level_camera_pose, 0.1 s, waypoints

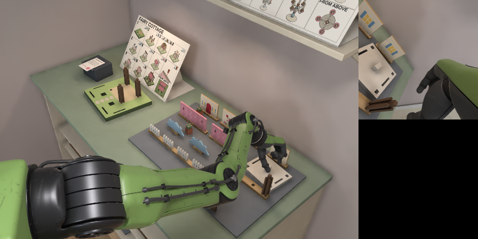R 319 858 797, 27 91 -31, 78 -2 62, 26, tips 15 19 124, 15 76 126, 6 44 74, -10 40 66. Base. Camera 1859, 1 64 77, 100 -1 0
R580714449527591469578498562026t500500500i500500500m500500500r500500500 B500500500

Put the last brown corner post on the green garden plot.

R579721450525592470577499564026
